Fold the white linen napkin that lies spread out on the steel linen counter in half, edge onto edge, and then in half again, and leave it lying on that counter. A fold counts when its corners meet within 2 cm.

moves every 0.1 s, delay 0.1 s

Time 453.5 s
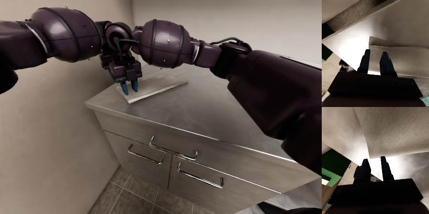C538 R470554343497600504581500559028e557525342 L451554371503600496581500559028e427511289

hold
hold
R504500504500504500494 L500500499500504500494
R508501510500508500500 L501501499501508500500
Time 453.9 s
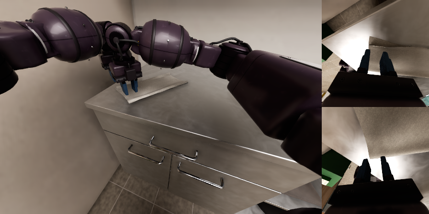C538 R470554343497600504581500559028e557524342 L451554370503600496581500559028e427511289

R513501517499512500500 L502501498501512500500
R516500522499516501500 L501501497501516500500
R518500523500518501500 L501501497501518500500
R519501523500518501500 L502501497501518500500
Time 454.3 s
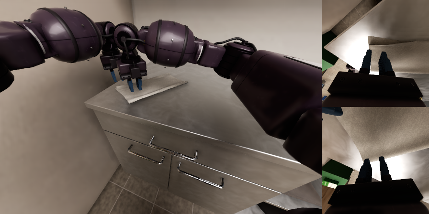C538 R475554350497600504590501544022e562525342 L451554370503600496590499544022e425511288

R518501523499517500500 L502501497501517500500
R518501523499517500500 L502501498501517500500
R518501523500518500500 L502501498502518500500
R519501524500518501500 L502502497502518501500
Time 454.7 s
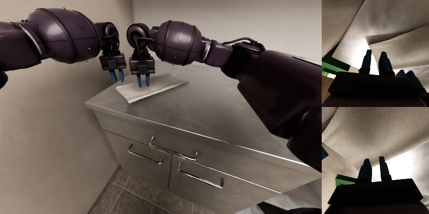C538 R483554360497600503598502519022e568525341 L452555368502600497598499519022e423511288

R518501523500517501500 L501502497501517501500
R518501523500517500500 L501501497500517500500
R518501523500518500500 L502501497501518500500
R518500523500518501500 L502501497501518501500
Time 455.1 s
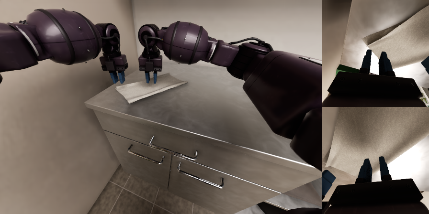C538 R491555370497600504600503492022e573525341 L453555367501600499600499492022e421511287

R518500523500518501500 L502501497501517501500
R518501523499517500500 L502501497501517500500
R518501523499517500500 L501502497501518500500
R518501523500518500500 L501501498500518501500
